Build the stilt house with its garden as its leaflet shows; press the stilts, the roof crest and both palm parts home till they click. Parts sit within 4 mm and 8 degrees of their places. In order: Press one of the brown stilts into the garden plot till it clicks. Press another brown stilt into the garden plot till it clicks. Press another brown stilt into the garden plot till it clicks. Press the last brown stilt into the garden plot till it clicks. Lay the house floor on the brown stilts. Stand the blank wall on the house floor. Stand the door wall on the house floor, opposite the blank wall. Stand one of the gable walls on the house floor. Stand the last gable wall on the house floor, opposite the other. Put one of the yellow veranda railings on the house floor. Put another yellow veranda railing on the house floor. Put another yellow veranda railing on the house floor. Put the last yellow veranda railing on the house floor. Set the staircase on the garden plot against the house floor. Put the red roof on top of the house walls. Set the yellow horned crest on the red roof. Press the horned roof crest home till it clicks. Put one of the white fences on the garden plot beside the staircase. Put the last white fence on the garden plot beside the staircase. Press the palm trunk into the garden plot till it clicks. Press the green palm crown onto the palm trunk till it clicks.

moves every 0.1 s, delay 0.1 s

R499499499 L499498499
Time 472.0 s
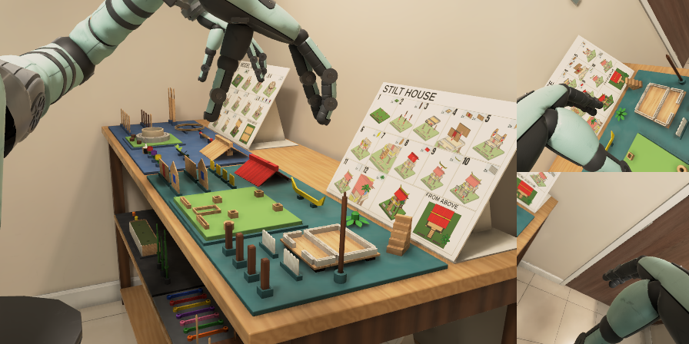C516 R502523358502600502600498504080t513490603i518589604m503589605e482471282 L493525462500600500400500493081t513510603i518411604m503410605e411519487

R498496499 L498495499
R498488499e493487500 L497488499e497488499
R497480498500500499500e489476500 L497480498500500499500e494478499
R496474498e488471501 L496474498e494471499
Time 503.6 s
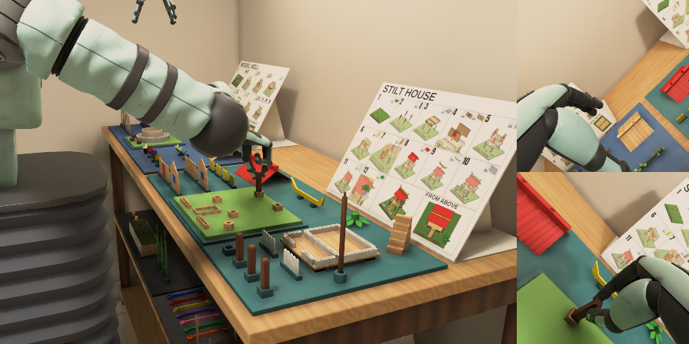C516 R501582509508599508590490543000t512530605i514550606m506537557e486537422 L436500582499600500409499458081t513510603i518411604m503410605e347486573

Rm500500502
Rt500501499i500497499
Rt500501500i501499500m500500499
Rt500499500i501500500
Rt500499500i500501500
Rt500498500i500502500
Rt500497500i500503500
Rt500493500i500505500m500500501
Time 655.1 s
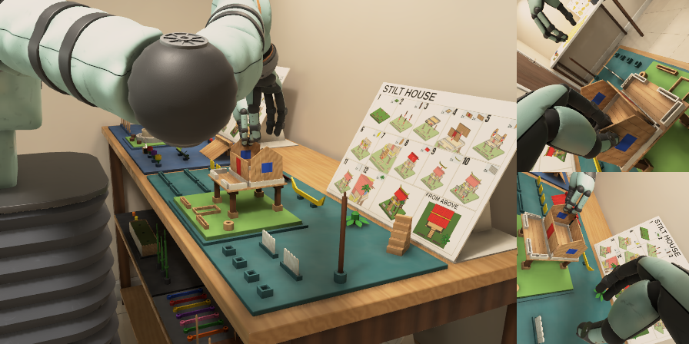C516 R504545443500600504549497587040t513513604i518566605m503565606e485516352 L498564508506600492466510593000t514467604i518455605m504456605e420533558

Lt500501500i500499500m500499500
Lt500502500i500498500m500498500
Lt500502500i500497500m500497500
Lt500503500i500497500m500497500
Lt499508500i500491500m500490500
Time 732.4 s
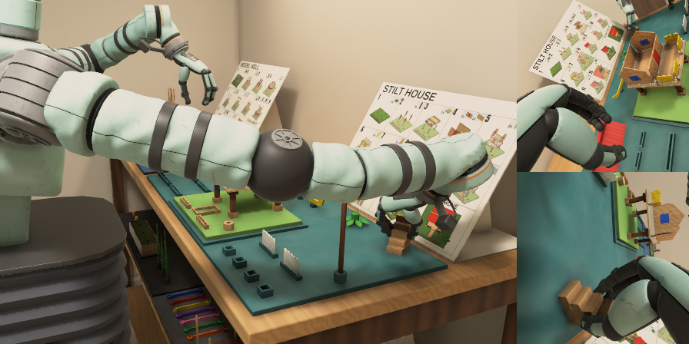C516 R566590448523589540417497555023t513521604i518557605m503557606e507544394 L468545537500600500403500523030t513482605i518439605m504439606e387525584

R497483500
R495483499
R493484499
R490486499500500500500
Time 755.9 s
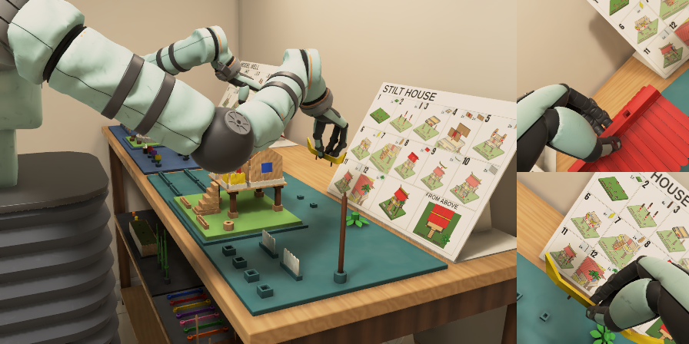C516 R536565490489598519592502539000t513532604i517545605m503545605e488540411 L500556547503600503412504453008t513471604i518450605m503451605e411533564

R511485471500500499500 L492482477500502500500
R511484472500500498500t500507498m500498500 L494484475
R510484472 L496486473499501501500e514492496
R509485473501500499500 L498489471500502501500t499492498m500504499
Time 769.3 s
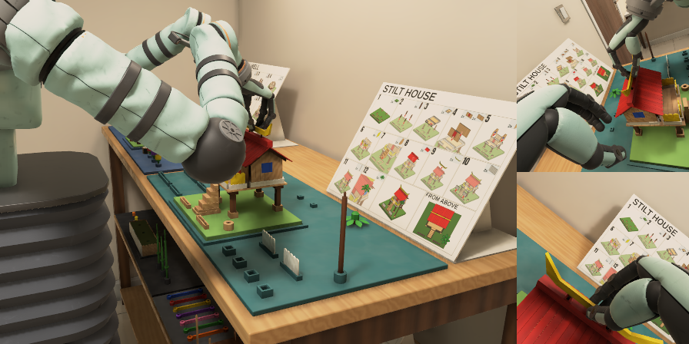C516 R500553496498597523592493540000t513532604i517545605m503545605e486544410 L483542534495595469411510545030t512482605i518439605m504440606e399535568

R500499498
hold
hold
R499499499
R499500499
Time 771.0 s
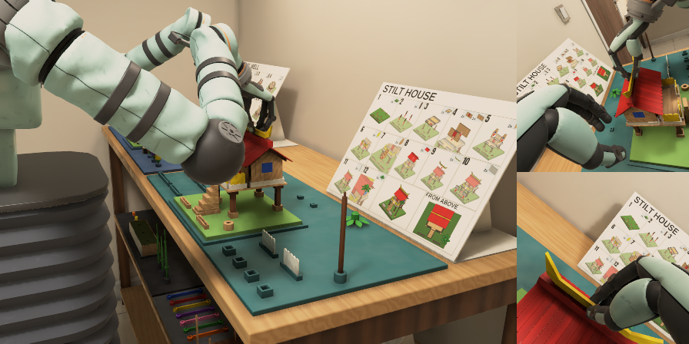C516 R500554496498597522592493540000t513533604i517545605m504546605e485544410 L483542534495595469411510545030t512482605i518439605m504440606e399535568

Rt500500501i500499500m500499500
Rt500499500i500501500m500501500
Rt500499500i500502500m500502500
Rt500498499i500503500m500503500
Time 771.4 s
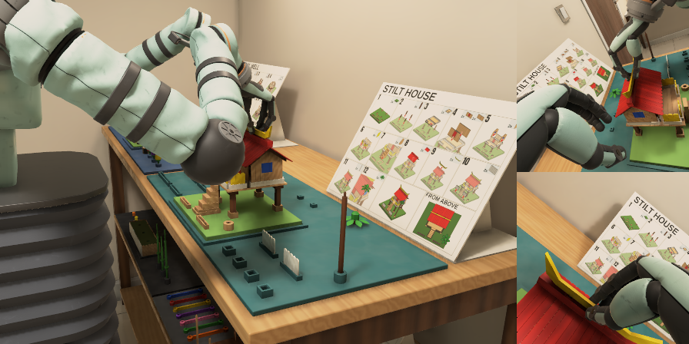C516 R500554496498597522592493540002t513531605i517546606m504546605e485544410 L483542534495595469411510545030t512482605i518439605m504440606e399535568

Rt500497500i500503500m500504500
Rt500495500i500506500m500506501
hold
hold
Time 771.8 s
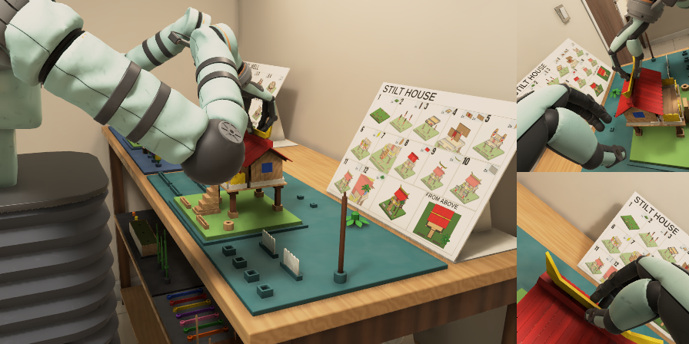C516 R500554496498597522592493540011t513527604i518551605m504551605e485544410 L483542534495595469411510545030t512482605i518439605m504440606e399535568

hold
R500499496499500499500
R502499493496500498500
R504499490493501497500i500499500
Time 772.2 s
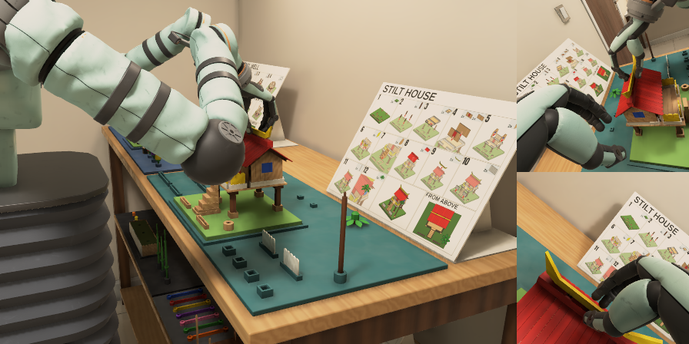C516 R500554495499598521591493540014t513526604i518553606m504553605e485544410 L483542534495595469411510545030t512482605i518439605m504440606e399535568

R504499489490501495500
R504499490489501495500
R503499492491501496500
R501498495495500497500
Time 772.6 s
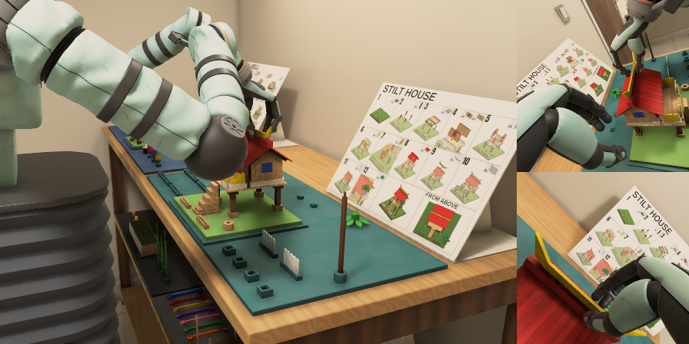C516 R502555491505600508592493540014t513526604i518552606m504553605e486542411 L483542534495595469411510545030t512482605i518439605m504440606e399535568

R500498497498500499500
hold
hold
Rt500502500i500498500m500498500
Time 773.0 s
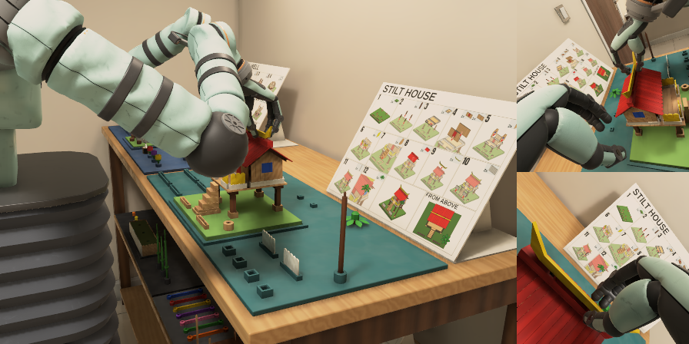C516 R503555490507600503591492540014t513526604i518552606m504553605e486542412 L483542534495595469411510545030t512482605i518439605m504440606e399535568

Rt501507498i500494498m500497499
Rt500502500i500497500m500498500
Rt500503500i500496500m500495500
Rt499501501
Rt499503501i500495500m500495500
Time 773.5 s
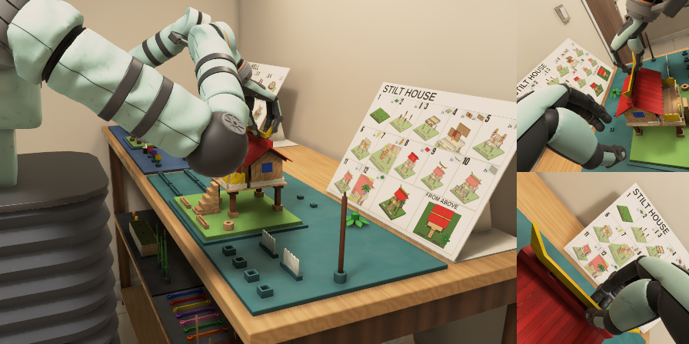C516 R503555490507600503591492540006t513529604i518548605m504550605e486542412 L483542534495595469411510545030t512482605i518439605m504440606e399535568

Rt500504500i500495500m500495500
Rt500505500m500495500
Rt501512495i499493496m500496497
Rt503525488i499485492m500493495
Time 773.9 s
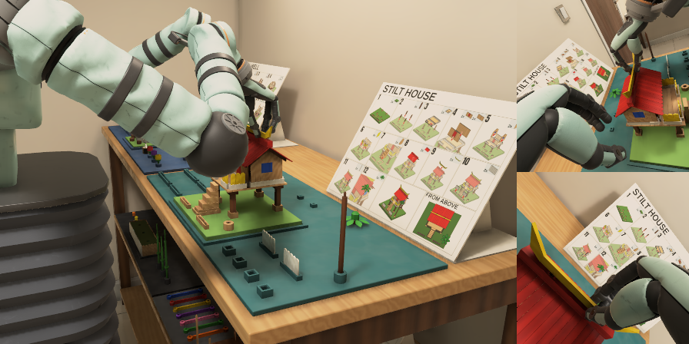C516 R503554490507600503591492540001t513531605i518545606m504545606e486542412 L483542534495595469411510545030t512482605i518439605m504440606e399535568

Rt505533481i498479488m500489493
Rt505531482
Rm502487493
Ri498478488m503489494
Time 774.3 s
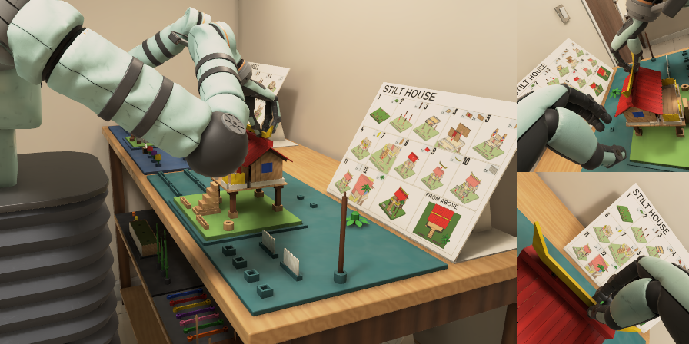C516 R503555490507600503591492540000t512534604i517544605m501544605e486542412 L483542534495595469411510545030t512482605i518439605m504440606e399535568

hold
hold
hold
R499500499
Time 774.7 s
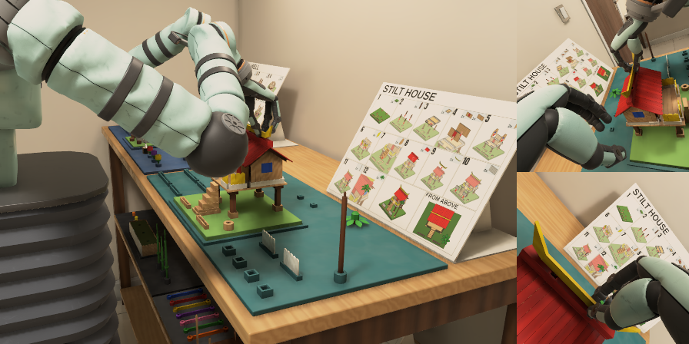C516 R503555490507600503591492540000t513534604i518544605m501544605e486542412 L483542534495595469411510545030t512482605i518439605m504440606e399535568

R499501499
R499501498
R499502498
R500503499
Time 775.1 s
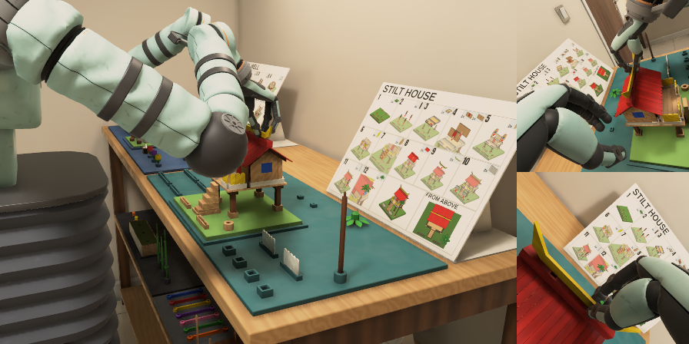C516 R503555490507600503591492540000t513534604i518544605m501544605e486542412 L483542534495595469411510545030t512482605i518439605m504440606e399535568

hold
R499503499t503531482i498479488m503489494
hold
hold
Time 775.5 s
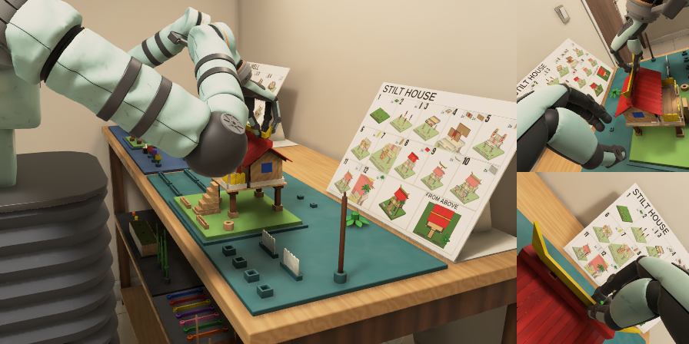C516 R503555490507600503591492540000t513533604i518543605m502544604e486542412 L483542534495595469411510545030t512482605i518439605m504440606e399535568

Rm500490495
R500504499
hold
R500505498
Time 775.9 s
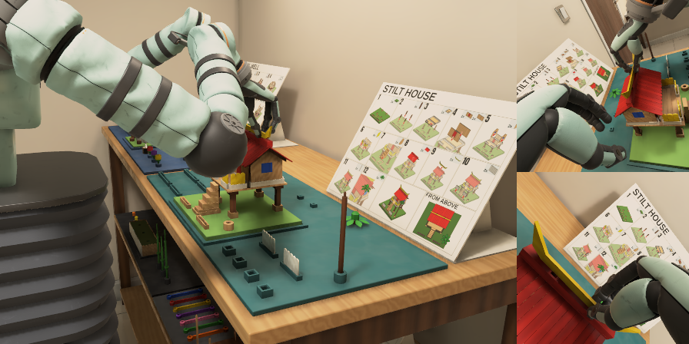C516 R503555490507600504591492540000t512533604i517543605m502543604e486542412 L483542534495595469411510545030t512482605i518439605m504440606e399535568

R500506498
R500507498
Rt505532482
hold
hold
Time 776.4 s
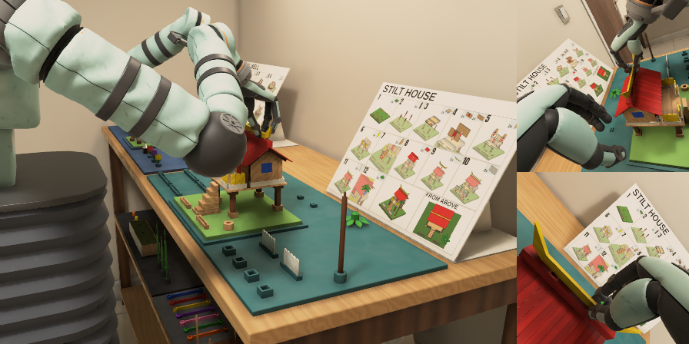C516 R503555490507600504591492540000t512533604i517543605m501543604e486542412 L483542534495595469411510545030t512482605i518439605m504440606e399535568

R500505498
R500503498
R500501498
R499499498t504525488i499484492m502492496
Rt501509497i500494498m501497499
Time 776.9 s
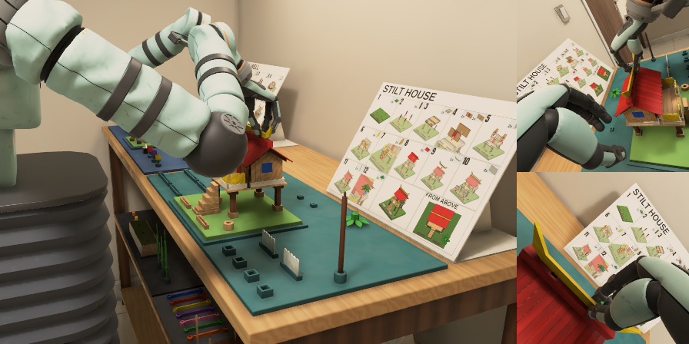C516 R503555490507600503591492540000t512533604i517543605m501544604e486542412 L483542534495595469411510545030t512482605i518439605m504440606e399535568

Rt500499500i500501500m500500499
Rt500499500m500501500
Rt500499500i500502500m500502500
Rt500499500i500502500m500503500
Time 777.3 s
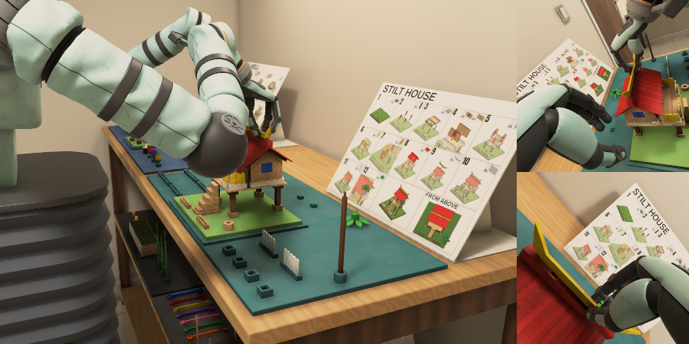C516 R503555490507600503591492540002t512530604i517545605m501545604e486542412 L483542534495595469411510545030t512482605i518439605m504440606e399535568

Rt500495500i500507500m499507500
Rt500493500i500509500m500509501
Rt500493500m501507501
Rt501498500i500503500m502503501
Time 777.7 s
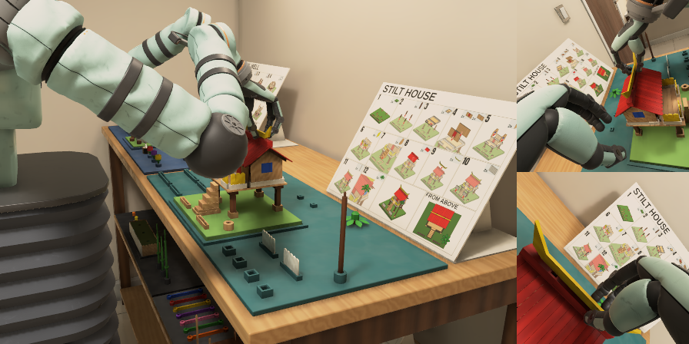C516 R503555490507600503591493540014t512525604i517552605m501552605e486542412 L483542534495595469411510545030t512482605i518439605m504440606e399535568

hold
R499496499m502500500
R499493499m501500500
R500492498
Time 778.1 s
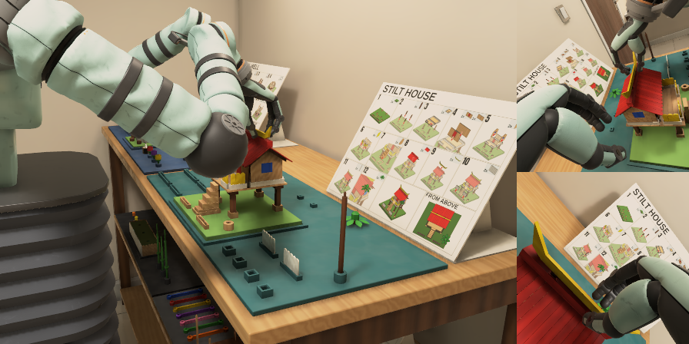C516 R503554490507600503591493540017t513525604i517554605m503554605e486542413 L483542534495595469411510545030t512482605i518439605m504440606e399535568

R500491498501500499500
R499491498503500496500
R498492497506500493500
R497493495509500491500
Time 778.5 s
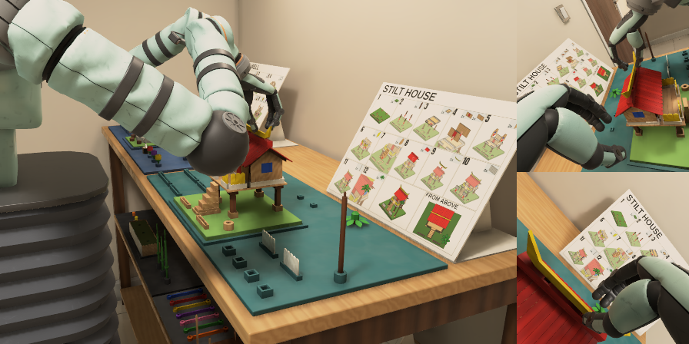C516 R503551490511599507591487539016t513525604i517554605m503554605e487542412 L483542534495595469411510545030t512482605i518439605m504440606e399535568

R497494495510500490500
R498495495509500491500
R499497496506499493500
R499498498
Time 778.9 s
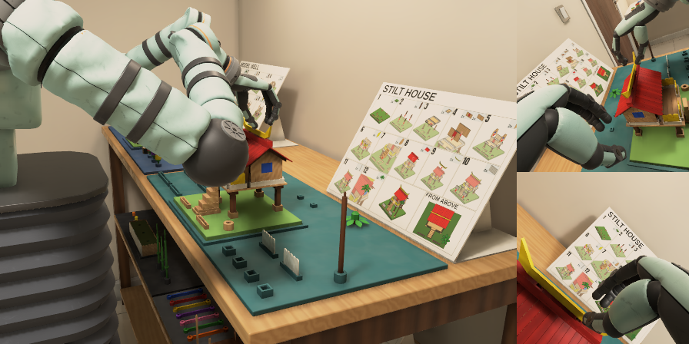C516 R503549489525595520587469537016t513525604i517554605m503554605e487543405 L483542534495595469411510545030t512482605i518439605m504440606e399535568

R499499499501500499500
hold
hold
R499498498i500501500
Rt512505500i501511501m500505502
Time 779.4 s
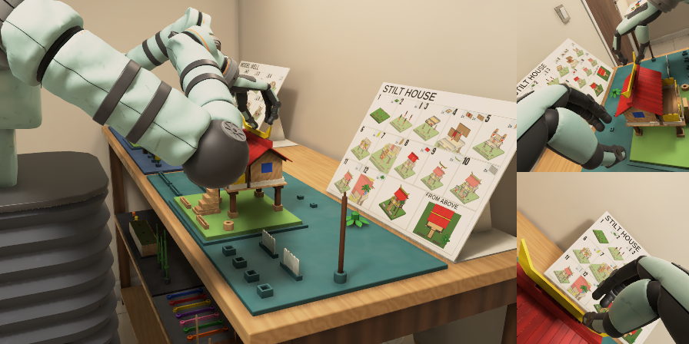C516 R503549489526594521587468537017t513525604i517554605m503554605e487543404 L483542534495595469411510545030t512482605i518439605m504440606e399535568

Rt532519493i502531499m500524504
Rt541534480i504550488m500551497
Rt529545468i504549479m500560484
Rt503547463i502530483m501548477
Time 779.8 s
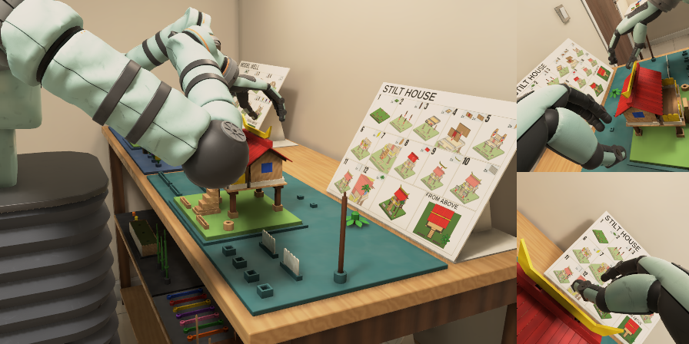C516 R503549489526594521587468537033t551548593i520595601m503592608e487544404 L483542534495595469411510545030t512482605i518439605m504440606e399535568

Rt494530474i501513490
Rt490514489i500506494m500506495
Rt496501501i497495505m500492506
Rt496489508i492470519m499463518
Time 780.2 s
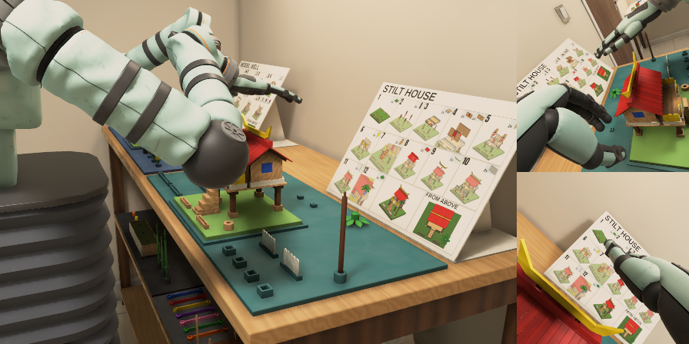C516 R503549489526594521587468537022t550585563i521616587m504624591e487544404 L483542534495595469411510545030t512482605i518439605m504440606e399535568

Rt490477511i493441522m500426503
Rt481467507i496437512m501424471
Rt474465497m502452458
Rm501485469
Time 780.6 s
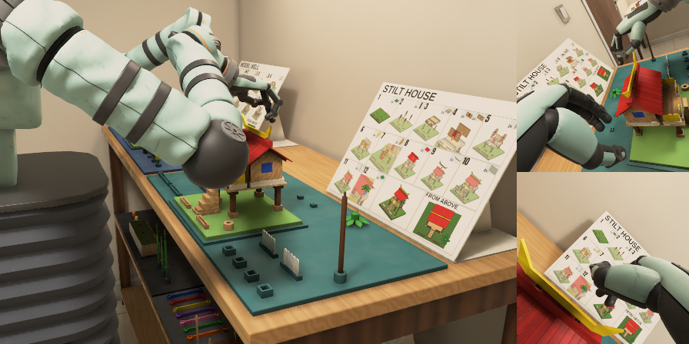C516 R503549489526594521587468537000t531554573i514550607m504539575e487544404 L483542534495595469411510545030t512482605i518439605m504440606e399535568

Rt488485495
Rt495495497i500497499
Rt497498499
R498500498t498497500i500496499
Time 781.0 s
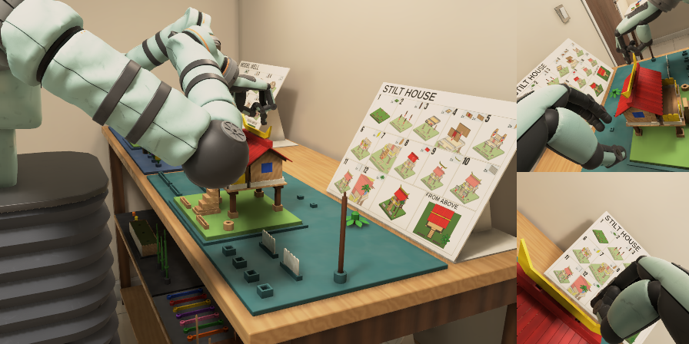C516 R503549489526594521587468537000t519539568i514543605m505537563e487544404 L483542534495595469411510545030t512482605i518439605m504440606e399535568

R497501498
R496502498
R496503498
R497504498
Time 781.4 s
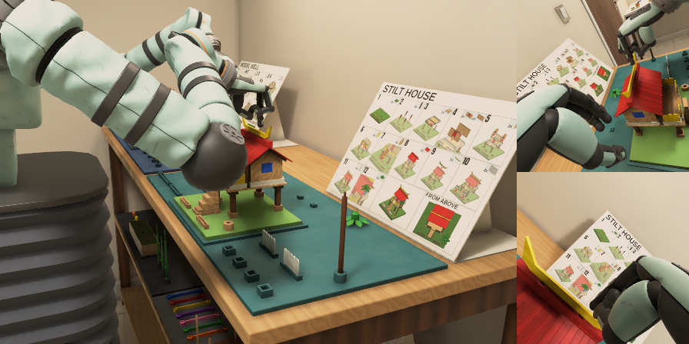C516 R502550488526594521587468537000t518537568i514541605m505537563e486544404 L483542534495595469411510545030t512482605i518439605m504440606e399535568

R498503498
R499502498
R499501499
R499501499
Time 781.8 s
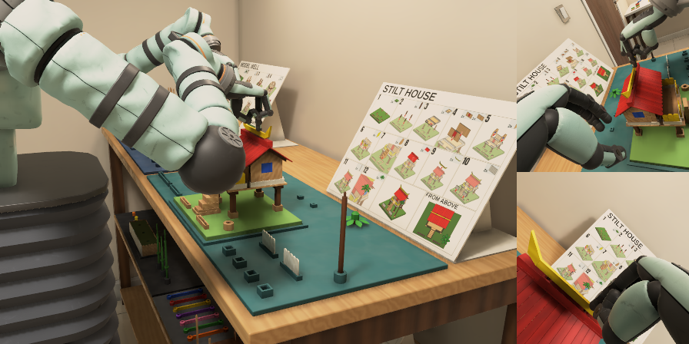C516 R501552488526594521587468537000t518537568i514541605m505537563e486545403 L483542534495595469411510545030t512482605i518439605m504440606e399535568

R500502499
R500502499e503497498
R500502499
R500502499i500499500
